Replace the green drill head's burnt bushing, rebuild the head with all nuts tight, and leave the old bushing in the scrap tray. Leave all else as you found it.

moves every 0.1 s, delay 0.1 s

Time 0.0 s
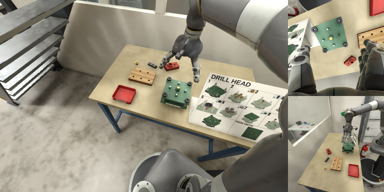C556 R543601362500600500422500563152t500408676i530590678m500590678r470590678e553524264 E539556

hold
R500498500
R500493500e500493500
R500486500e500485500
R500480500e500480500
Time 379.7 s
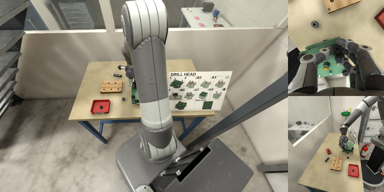C554 R478667401501600500529500596021t500482675i530511675m500526680r470508675e498533330 E464555

hold
hold
hold
R500500500500500500500
hold
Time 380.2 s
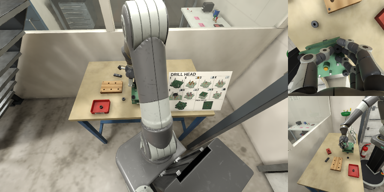C554 R478667401501600500529499596021t500483674i530511675m500527680r470508675e498533330 E464555

hold
Ri500499500m500481494r500499500
R499500501t500510497m500487497
R498500504500502500500t500502499i500499500m500497499r500499500
R497499507t500499500i500502500m500501500r500502500
R497500506500501501500t500498499i500504500m500503500r500504500
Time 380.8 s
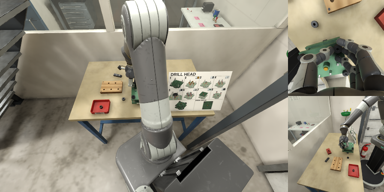C554 R478667402501600500530500595024t500479675i530510675m500526680r470507675e498533331 E464555

R497500505t500499499i500505500m500505500r500505500
R499500503500500500500t500498499i500508501m500506500r500509501
Rt500496500i500510502m500501499r500513502
Rt500495500i500509503m500497499r500512503
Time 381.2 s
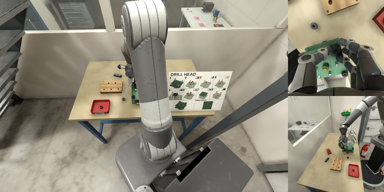C554 R477667403500600500530500595034t500474675i530518676m500531680r470516676e498534331 E464555

Rt500495500i500507502m500495499r500509502
R500498499t500497500i500505501m500496499r500505501
R499492499t500500501
R496486496500497500500t500500501i500503500m500500499r500503500
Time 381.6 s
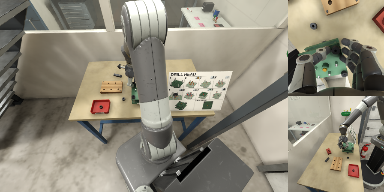C554 R477667403500600500530500595033t500470675i530525678m500527679r470524678e498533330 E464555

R489484489500491500500
R479486480500484500500m500501500
R470495472500476500500
R466507469500470500500
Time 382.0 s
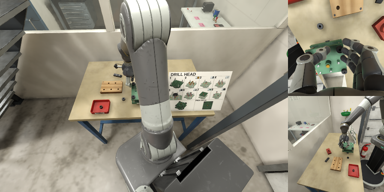C554 R470660397500600501512499599033t500471676i530527678m500527678r470527678e498530323 E464555

R471524473501467500500
R477537480501468500500
R484544486500472500500
R490542490500477500500
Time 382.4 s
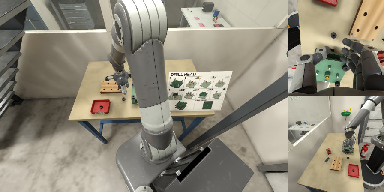C554 R459672386500600502464498593034t500471676i530527678m500527678r470527678e494533328 E464555

R495532494500485501500
R498519497500493501500
R499508499
hold
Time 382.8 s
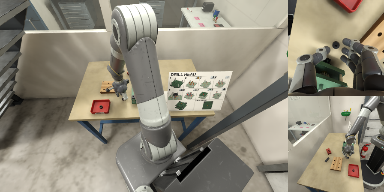C554 R456685384499600501447499585034t500471676i530527678m500527678r470527678e491537334 E464555

R500500500501500500500
hold
R500500500500500500500
R500501500
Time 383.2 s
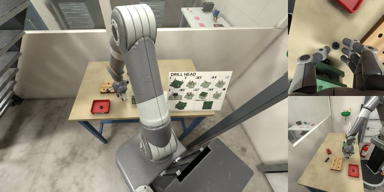C554 R456685384499600502447498585034t500471676i530527678m500527678r470527678e491537334 E464555

R501506500
R501511500
R500514500
R500514500
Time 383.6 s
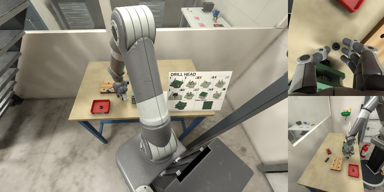C554 R457689384499600502447498585034t500471676i530527678m500527678r470527678e490539336 E464555

R500512500
R500508500t500506500i500495501m500495500r500495501
Ri500490501r500491501
Rt500506500i500496500m500495500r500495500
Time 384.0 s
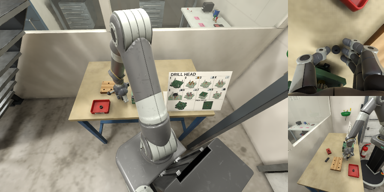C554 R457692384500600501447499585029t500472676i530524678m500525678r470524678e489541339 E464555

Rt500506500i500494500m500495500r500494500
Rt500507500m500495500
Rt500503499i500499500m500499500r500499500
Rt500505498i500499499m500498499r500499499
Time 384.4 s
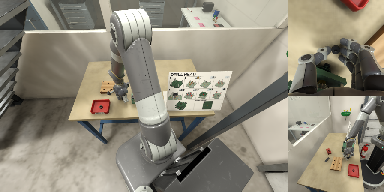C554 R457692384500600501447499585025t500474677i530518678m500523679r470518678e489541339 E464555

Rt500507497i500499499m500497498r500499499
hold
R500500501t500507498i500498499m500495498r500498499
R500492501
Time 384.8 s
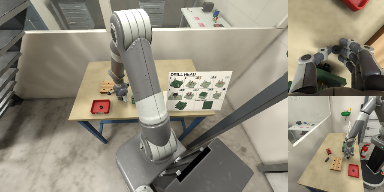C554 R457692384500600501447499585024t500476676i530518678m500523678r470518677e489541338 E464555

R501481500500499501500t500505499
R503465499500495500500i500499500m500493498
R507455499500488500500
R513453497500477500500
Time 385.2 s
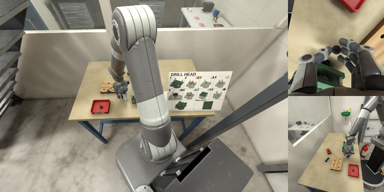C554 R457681383499600502442498581024t500477676i530516677m500524678r470516677e495534330 E464555

R520456496500469500500
R524462496500465500500
R525469495499465500500
R526475495499465500500
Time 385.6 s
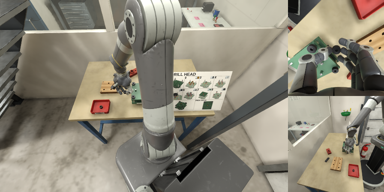C554 R468662381498600502409497540024t500477676i530516677m500524678r470516677e505526317 E464555

R530483494499465500500
R533490493499465500500
R535494494500466500500
R536496493500467500500
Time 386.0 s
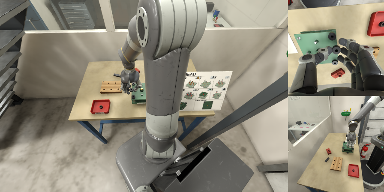C554 R482656379496600500401496488024t500477676i530516677m500524678r470516677e510523308 E464555

R538498492500466499500
R538500492499466499500
R539501493499466500500
R539502492500465500500
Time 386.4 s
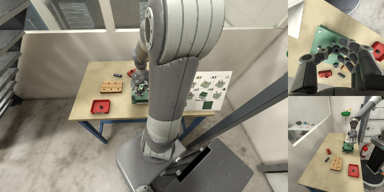C554 R499656375497600498420496440024t500477676i530516677m500524678r470516677e513522303 E464555

R534503493500470499500
R524505495500478499500
R514505498500487499500
R506502499500495499500
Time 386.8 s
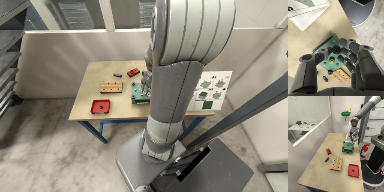C554 R509658373497600497444496417024t500477676i530516677m500524678r470516677e515522302 E464555

hold
hold
hold
R499505501t500505498m500492498r500499500
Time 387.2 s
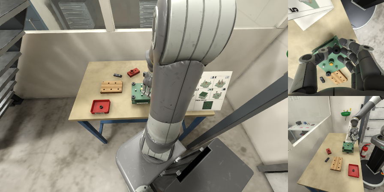C554 R510658373498600497446497416024t500477676i530516677m500524678r470516677e515522302 E464555

R499510501t500506498i500499500
R500514501
R500515501m500491498
R499512500
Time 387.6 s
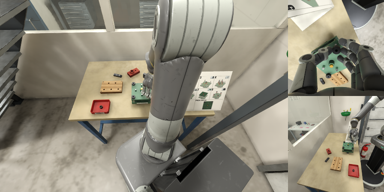C554 R510663373498600497446497416024t500477676i530515677m500524678r470516677e516523307 E464555

R499509500
R500506500500500500500
hold
R500502499
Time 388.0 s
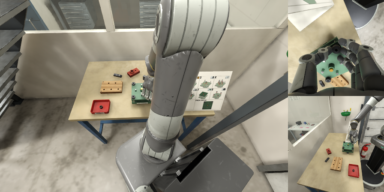C554 R510666374498600497446496416023t500477676i530515677m500523678r470515677e517524309 E464555

R500502499500504500500
R501502499501520499500
R501502499501538499500
R501501499501546499500
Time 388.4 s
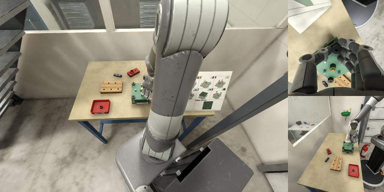C554 R510666374498600499424498435023t500477675i530515677m500523678r470515677e516524309 E464555

R500501498501547498500
R500501498500546498500
R500501498500548499500
R500502498500550500500
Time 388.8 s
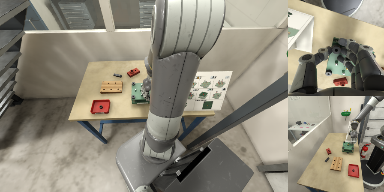C554 R510666374500600500400500492023t500477676i530515677m500523678r470515677e514523308 E464555

R500501498500550500500
R499501498500550500500
R499502498500550500500
R499501498500550500500
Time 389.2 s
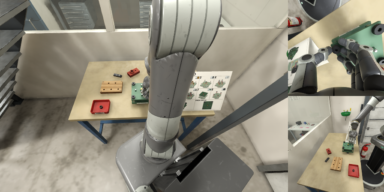C554 R511666373500600500422500563023t500477676i530515677m500523678r470515677e513523307 E464555

R498501499500550500500
R498501499500550500500
R498501499500550500500
R498501500500550500500
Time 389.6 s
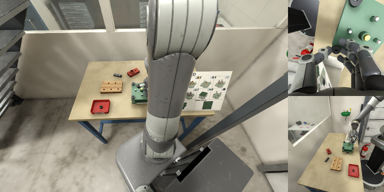C554 R511666373500600500487500599023t500477676i530515677m500523678r470515677e511523307 E464555

R498501500500550500500
R498501501500550501500
R498501501500550501500e501501502
R498501501500550500500
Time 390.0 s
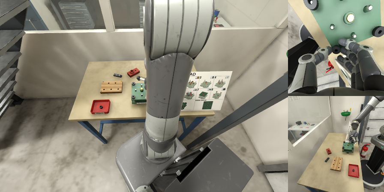C554 R510666373500600500559500581023t500477676i530515677m500523678r470515677e511523307 E464555

R498501502500550500500
R498501502500550500500
R499501502500550500500
R499501502500550500500t500506499m500491497r500499500
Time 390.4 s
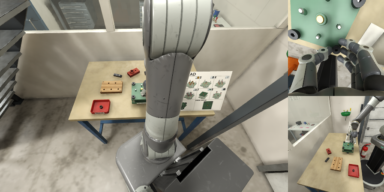C554 R510666373500600500598500517023t500477676i530515677m500523678r470515677e510523308 E464555

R500501502500550500500
R500501502500550500500
R500501502501550499500
R501501501501550499500
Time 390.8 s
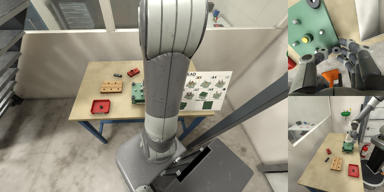C554 R510666373500600499583500445023t500477676i530515677m500523678r470515677e508523308 E464555

R501501501500550500500
R501501501500547500500
R502501501500534500500
R501501500500521500500
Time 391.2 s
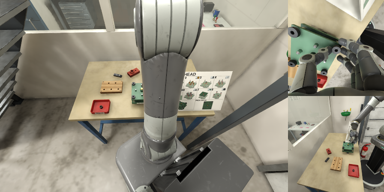C554 R510667373500600500523500403023t500477676i530515677m500523678r470515677e507523308 E464555

R501501500500515500500
R502501500500514500500
R501501499500515500500
R501501499500515500500
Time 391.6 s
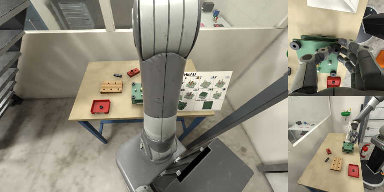C554 R510667373500600500504500400023t500477676i530515677m500523678r470515677e507523308 E464555

R501501499500515500500
R501501499500511500500
R501501499500505500500e495501502
hold
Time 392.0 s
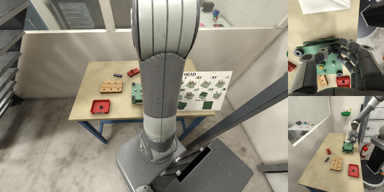C554 R510667373500600500485500401023t500477676i530515677m500523678r470515677e506523307 E464555

R501501499
hold
R500500500
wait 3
R500500500
hold
hold
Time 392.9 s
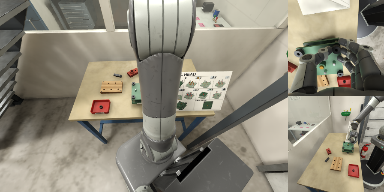C554 R510667373500600500485500401023t500476676i530515677m500523678r470515677e505524307 E464555

hold
R501501499t500504499m500494498
Rt500501500m500498500
R501501499t500499500i500501500m500501500r500501500
R501501499499497500500t500498500i500503500m500502500r500503500
R501501499499479500500t500497500i500504500m500504500r500504500
R500501500500460500500t500496499i500506500m500505499r500506500
R500500500500452500500t500496499i500507501m500503500r500508501
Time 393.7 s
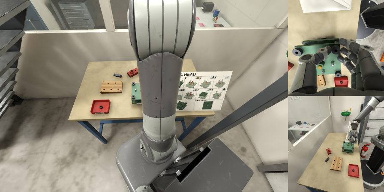C554 R510667373500600499507499400029t500474677i530518677m500526678r470517677e506524308 E464555

R500500500500451500500t500498499i500507501m500499500r500507501
R500500501500451500500m500498500r500505501
R500500500500451500500
R500500500500450501500
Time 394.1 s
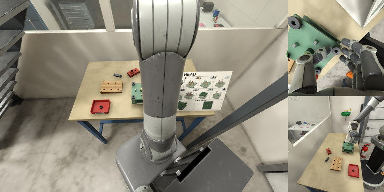C554 R510667373500600500580499440032t500471676i530525678m500526678r470525678e507524308 E464555

R500500500500451501500
R500499500500451500500r500501500
R500499500500450500500
R500500500500451500500
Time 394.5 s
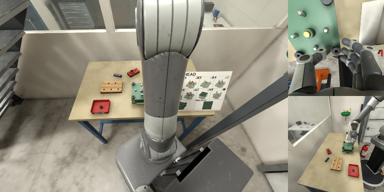C554 R510667373500600500600500503032t500471676i530525678m500526678r470525678e508524308 E464555

R500500500500451500500
R500500500500451500500
R500500500500451500500
R500500500500451500500
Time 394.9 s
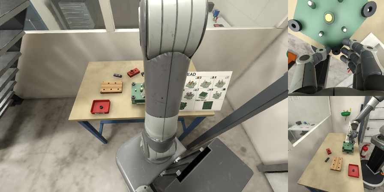C554 R510667373500600500571500571031t500471676i530525678m500526678r470526678e510523308 E464555

R501500500500451500500
R500500500500450500500
R500500500499451500500
R500500500499451500500
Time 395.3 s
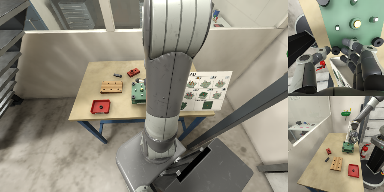C554 R510667373500600500502500600031t500471676i530525678m500526678r470526678e511523308 E464555

R500500500500451500500
R500500499500451500500
R500500499500450500500
R500500500500451500500
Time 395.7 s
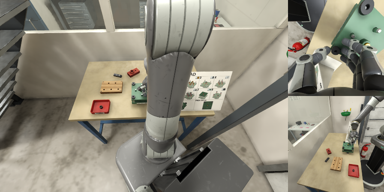C554 R510667373500600500433500574031t500471676i530525678m500526678r470526678e512523308 E464555

R500500501500451500500
R500500500499450500500
R501500500499451500500
R501500500500451500500
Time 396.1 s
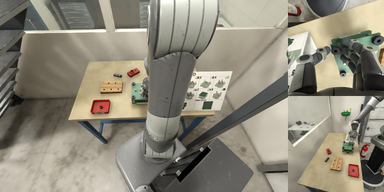C554 R510667373500600499400500498031t500471676i530525678m500526678r470526678e513523308 E464555

R500500500500451500500
R500500500500451500500t500504500i500496500m500495500r500496500
R500500500500451500500
R500500500500457500500i500496500r500496500
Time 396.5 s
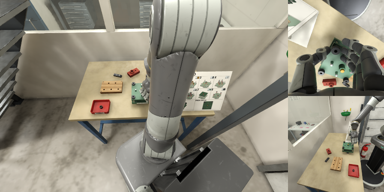C554 R510667373500600500423500436028t500473675i530524678m500524678r470524678e514523308 E464555

R500499500500476500500t500504500i500497500m500500501r500496500
R500500500500500500500t500502500i500499500m500499500r500499500
R500500500500525500500t500506498i500498499m500496498r500498499
R500500500500542500500t500509497i500496499m500493498r500497499
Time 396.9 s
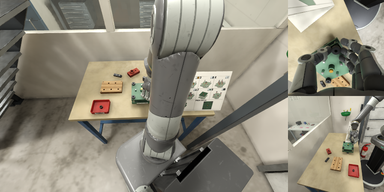C554 R510667373500600500438500421025t500475676i530521678m500524679r470521678e514523308 E464555

R499500500500548500500t500510497m500493498
R499500500500550500500t500510497i500496499m500492498r500496499
R499499500500550500500t500510497i500497499
R499499499500550500500t500510497m500491498
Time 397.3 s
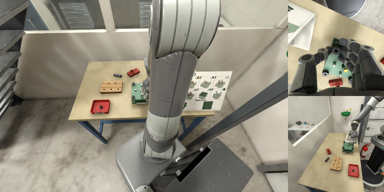C554 R510667373500600500401500483023t500476675i530517677m500523678r470517677e513524308 E464555

R499500500500549500500
R499500500500549500500i500499500r500499500
R499500500500549500500
R499500500500550500500m500491497
